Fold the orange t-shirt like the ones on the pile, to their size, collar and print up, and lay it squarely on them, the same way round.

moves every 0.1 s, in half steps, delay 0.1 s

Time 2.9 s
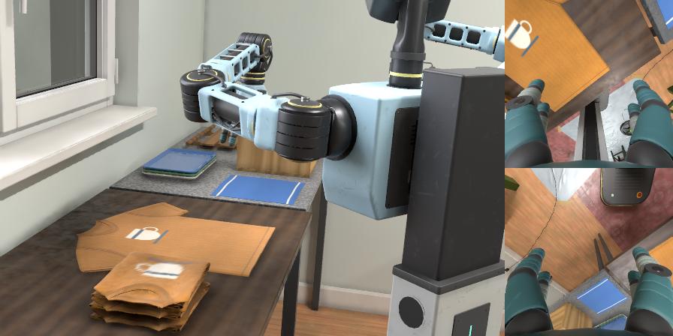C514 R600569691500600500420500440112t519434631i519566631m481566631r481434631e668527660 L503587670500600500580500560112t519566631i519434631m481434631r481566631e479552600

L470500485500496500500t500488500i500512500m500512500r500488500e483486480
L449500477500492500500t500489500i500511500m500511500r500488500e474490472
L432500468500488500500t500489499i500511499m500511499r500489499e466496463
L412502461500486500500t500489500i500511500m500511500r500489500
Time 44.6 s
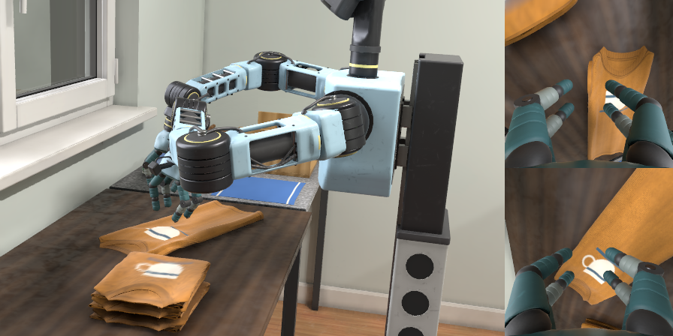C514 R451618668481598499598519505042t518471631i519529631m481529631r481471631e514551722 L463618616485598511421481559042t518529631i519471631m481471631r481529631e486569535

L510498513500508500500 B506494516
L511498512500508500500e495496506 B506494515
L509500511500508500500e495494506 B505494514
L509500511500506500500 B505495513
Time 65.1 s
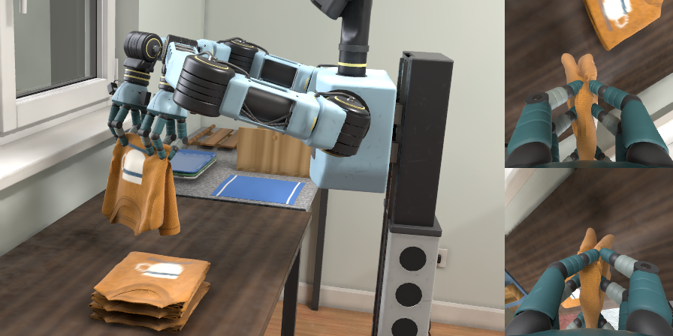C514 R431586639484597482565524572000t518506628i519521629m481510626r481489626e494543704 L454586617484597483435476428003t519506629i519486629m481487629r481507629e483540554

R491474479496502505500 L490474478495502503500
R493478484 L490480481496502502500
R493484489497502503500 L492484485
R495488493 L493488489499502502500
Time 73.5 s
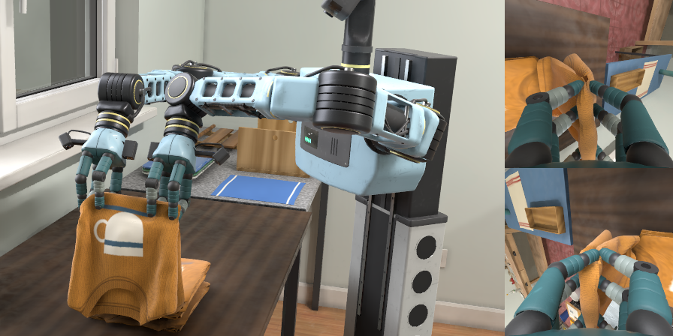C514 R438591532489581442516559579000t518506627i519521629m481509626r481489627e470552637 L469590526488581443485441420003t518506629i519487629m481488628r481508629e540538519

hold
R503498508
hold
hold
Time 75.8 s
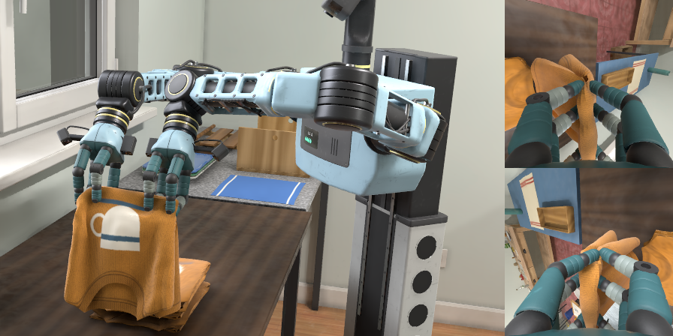C514 R437587529487576436515565574000t518506627i519521629m481509626r481489627e471552637 L468587523487576436485435426003t518506629i519487628m481488628r481508629e541537519

L501506498
hold
R503500505 L503500503
hold
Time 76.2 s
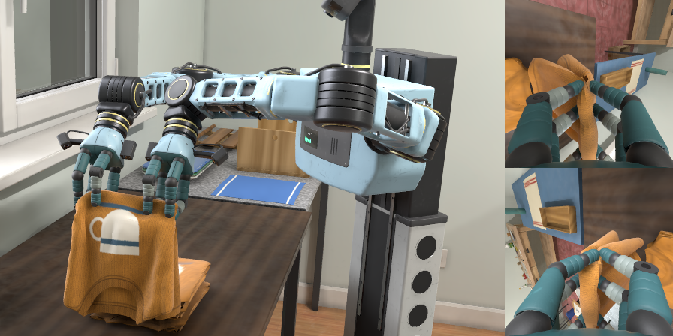C514 R437589528487574435514567573000t518506627i519521629m481509626r481489627e470553637 L468588522487575435485433427003t518506629i519487628m481488628r481508630e540537519

hold
hold
hold
hold
hold
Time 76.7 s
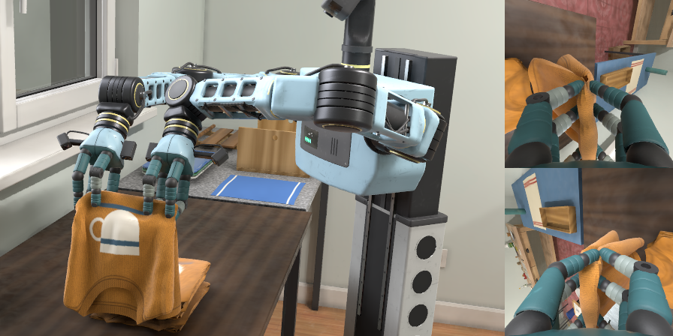C514 R437589528487574434514567573000t518506627i519521629m481509626r481489627e470553637 L468588522487575435485433427003t518506629i519487628m481488628r481508630e540537519

hold
R502498501497500500500 L500500497497498500500
R501500498 L498500493494498500500
R501500493494500500500 L498500487493500502500
R499502492492500501500 L499498486493500502500
R501500490 L499498489493500502500
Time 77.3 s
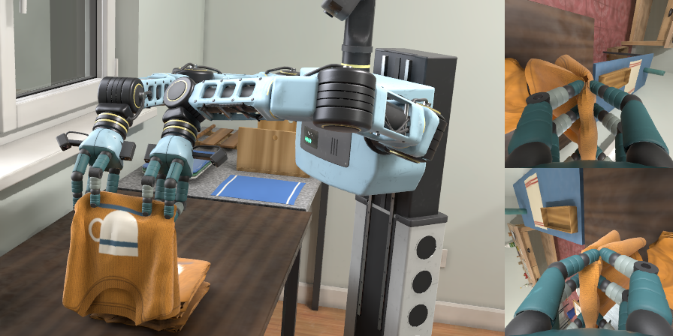C514 R437589527487574433514568572000t518506627i519521629m481509626r481489627e471554636 L468589520487573433486432428002t518506629i519488628m481488628r481508630e540538519

R501500493493500502500 L498498493
R501502498 L500502497496500502500
R502506504 L500506500
R502512510 L502514504
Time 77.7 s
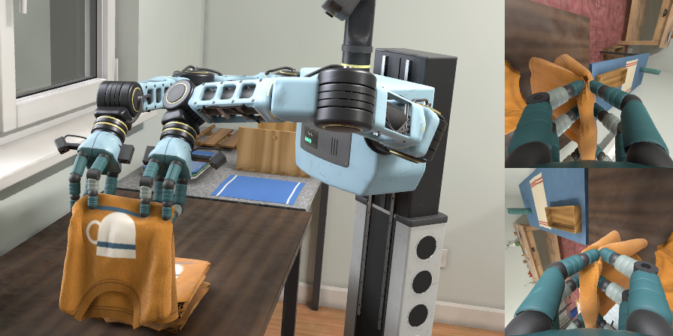C514 R436589524487571431514571570000t518507627i519521629m481509626r481489627e472555635 L467589518486571431486430430002t518506629i519488628m481488628r481508630e540538519

R502518510 L503520505
R502520510 L503520505
R503516508 L503516505
R505510507
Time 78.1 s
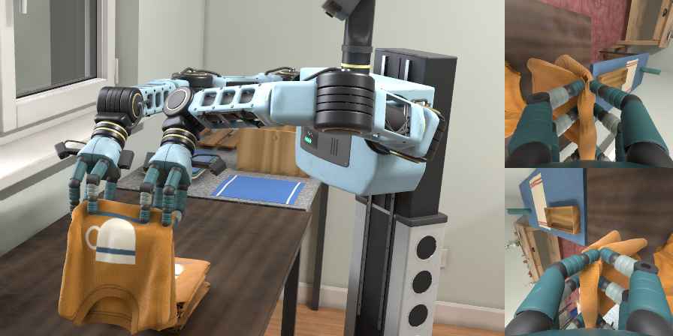C514 R436592525486571431514571569000t518507627i519521629m481509626r481489627e471556636 L467592518486571431487429431002t518506629i519488628m481488628r481508630e540539518

hold
hold
hold
hold
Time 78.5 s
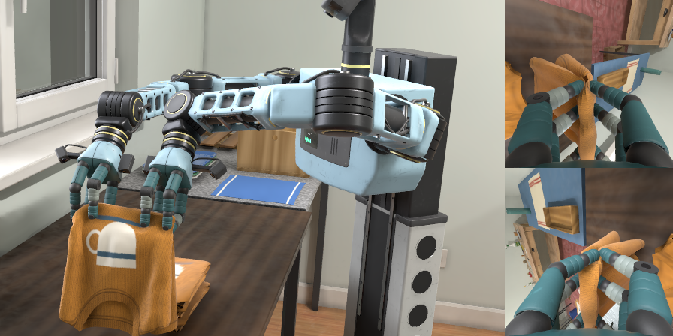C514 R436593525486571431514571569000t518507627i519521629m481509626r481489627e470557637 L468593519486571431487429431002t518506629i519488628m481488628r481508630e540539518

hold
hold
hold
hold
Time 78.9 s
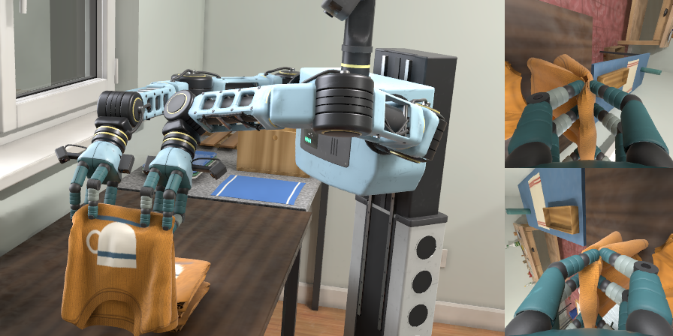C514 R436593525486571431514571569000t518507627i519521629m481509626r481489627e470557637 L468593518486571431487429431002t518506629i519488628m481488628r481508630e540539518

hold
hold
hold
hold
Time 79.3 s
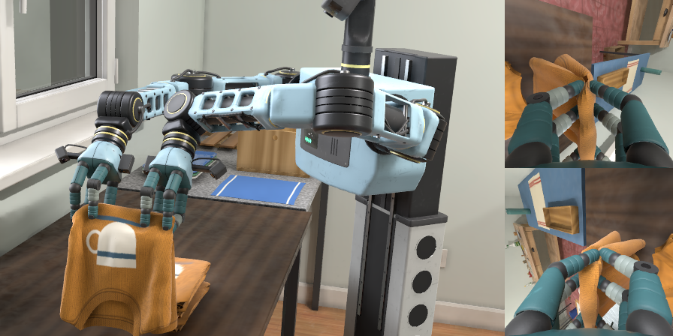C514 R436593525486571431514571569000t518507627i519521629m481509626r481489627e470557637 L468593518486571431487429431002t518506629i519488628m481488628r481508630e540539518

hold
R504498511 L503500508
R507500516 L504500514
R506500521 L504500520
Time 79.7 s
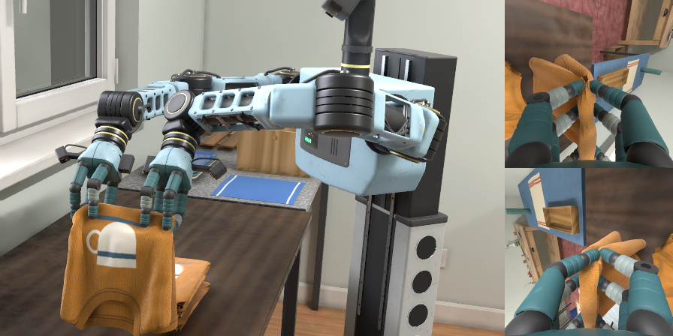C514 R436593525486571431514571569000t518507627i519521629m481509626r481489627e470557637 L468593519486571431487429431002t518506629i519488628m481488628r481508630e540539518

R509500523 L503500524
R508502528 L506502526
R510502532 L508504531
R510504538 L510504538e487496512
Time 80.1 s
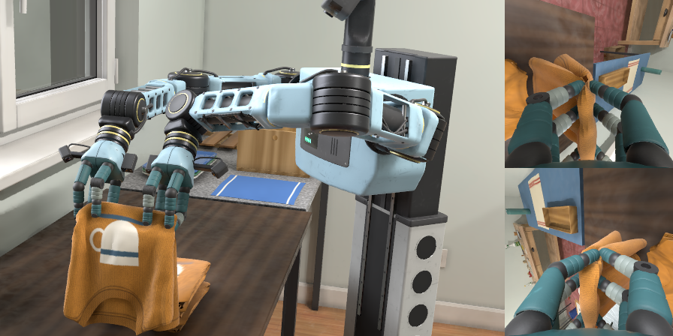C514 R437594528486571430514571569000t518507627i519521629m481509626r481489627e468556641 L468593522486571431487429431002t518506629i519488628m481488628r481508630e539539519

R509504542 L509506542
R509506545 L509508545
R509510545 L509512542
R510514543 L509514542
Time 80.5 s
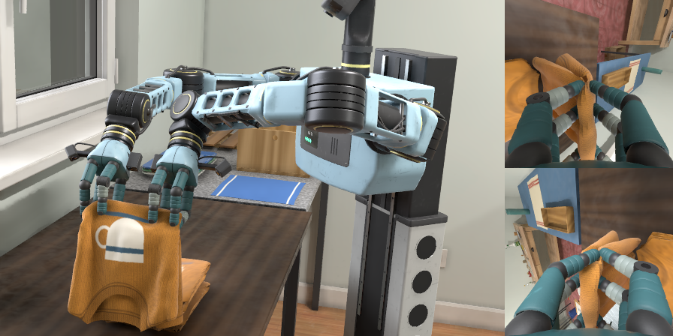C514 R438595534486570430514571569000t518507627i519521629m481509626r481489627e464556649 L470594528486571431487429431002t518506629i519488628m481488628r481508630e536539521

R510516543 L509516539
R512520542 L507520541497500500500e479500521
R510522540497500500500 L507524541e479490527
R510526540 L509526539497500500500
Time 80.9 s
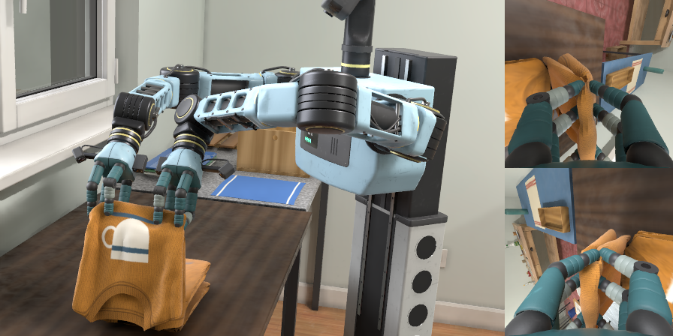C514 R440597541486570430514571569000t518507627i519521629m481509626r481489627e461556656 L471597535486570430487429431002t518506629i519488628m481488628r481508630e533539524

R509526539497498500500 L508524536497500500500r500469478
R509528539497498500500 L507526538496500502500
R507528538497500500500 L507526538
R509528539496500499500 L506526539496500502500
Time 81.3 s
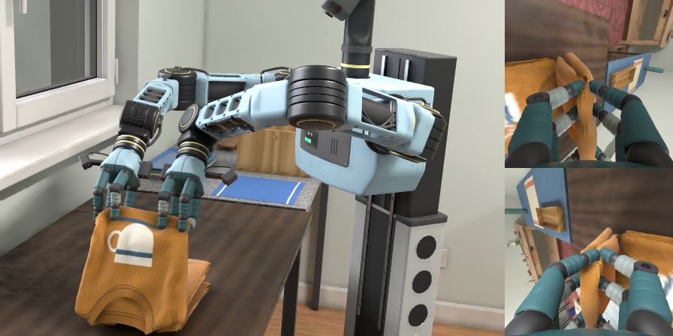C514 R441602548486569429513572568000t518507627i519521629m481509626r481489627e460558664 L472602541486569429487428432002t518506629i519488628m481488628r481508630e530539528

R509526539496500499500 L506526539
R510526538 L506526539497500500500
R510524538496500502500 L507526538497500500500e477504533
R510524538 L507526538494500500500e477496539
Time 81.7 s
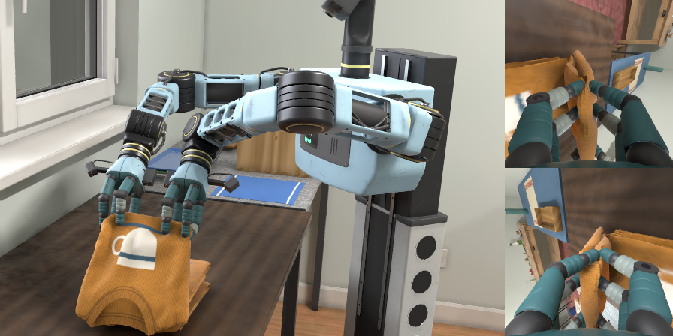C514 R442607554486567427514574566000t518507627i519521629m481509625r481489627e459561670 L473606547485567428487426434002t518506629i519488628m481488628r481508630e526542533

R510524540496500502500 L507524538e477498539
R507526541 L508524536496498502500
R509526539494498500500 L508522536497498500500
R510528538 L508524536497500500500
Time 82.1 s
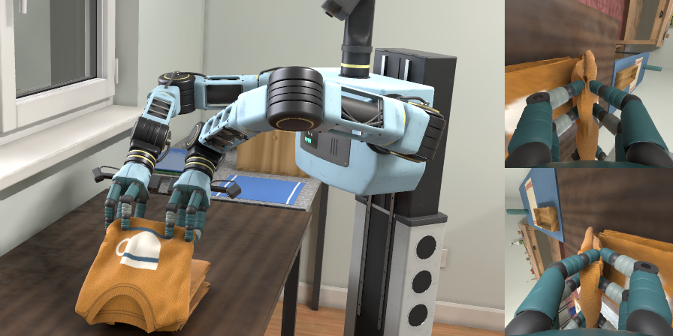C514 R444611560485566426513575564000t518507627i519521629m481509625r481489627e459563677 L474611554485565426487424436002t518506629i519488628m481488628r481508630e522541539

R512526539 L509526539496500502500
R509524539497500500500 L507526538496500502500
R507524538497500500500 L508524536496500502500
R508522533496500502500e505510525 L510520532
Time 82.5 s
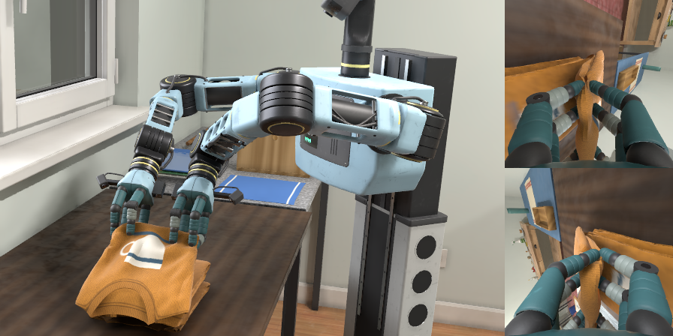C514 R445616566485564425512577563000t518507627i519521629m481509625r481489627e459565684 L475615560485564424488423437002t518506629i519488628m481488628r481508630e519545544

R508522531497500500500e505508522 L509516529497500500500
R506518526497500500500e504508517 L508514525497500500500
R506514521e502504513 L506512521
R504512517497500500500 L504510517
